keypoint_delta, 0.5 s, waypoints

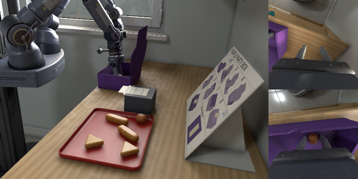R -67 416 1195, 16 99 -5, 25 0 97, 49. L -66 328 1433, 17 99 0, -3 1 100, 50. Base. Camera 437, 2 38 93, 100 -5 0

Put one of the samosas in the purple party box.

R495409456499501496504501505 L500500500
